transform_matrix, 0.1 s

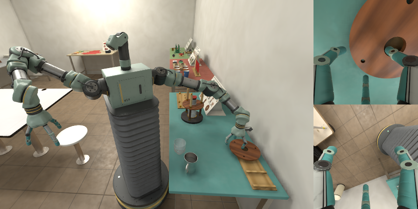R 172 -470 376, 0 0 -100, 0 100 0, 142, tips 0 -82 147, 71 41 147, -71 41 147. L 424 637 35, 0 0 -100, 99 14 0, 104, tips 0 60 147, 52 -30 147, -52 -30 147. Base. Camera 917 -220 867, -78 36 -50, 44 90 -4
right matrix: -1.000 0.000 -0.002 0.172 0.000 1.000 -0.002 -0.470 0.002 -0.002 -1.000 0.376; gripper: 0.142; thumb: 0.000 -0.082 0.147; index: 0.071 0.041 0.147; middle: -0.071 0.041 0.147
left matrix: -0.143 0.990 -0.001 0.424 0.990 0.143 0.001 0.637 0.001 0.000 -1.000 0.035; gripper: 0.104; thumb: 0.000 0.060 0.147; index: 0.052 -0.030 0.147; middle: -0.052 -0.030 0.147
base: 0.000 0.000 0.000

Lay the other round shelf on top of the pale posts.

left matrix: -0.143 0.990 0.001 0.424 0.990 0.143 0.003 0.638 0.003 0.001 -1.000 0.032
base: 0.000 0.000 -0.001
